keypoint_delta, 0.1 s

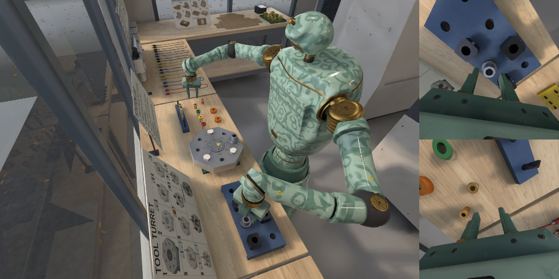R -129 763 1114, -1 100 0, -100 -1 7, 42. L 116 710 302, 0 100 0, 74 0 -67, 45. Base. Camera 1621, -2 73 69, 100 3 0

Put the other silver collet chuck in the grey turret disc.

R500500500500500501500500501 L500503497499499499500499500 B500500500
